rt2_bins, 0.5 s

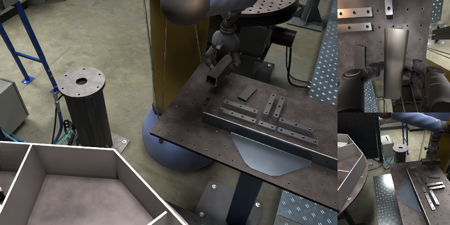R 338 10 75, -1 0 -100, -79 -61 1, 44, tips 0 -33 176, 15 34 178, -15 33 178. Camera 1280 -555 904, -66 23 -72, 32 95 1

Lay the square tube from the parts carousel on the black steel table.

0 124 134 88 128 127 130 206 128 128 128 128 128 128 128 128 128
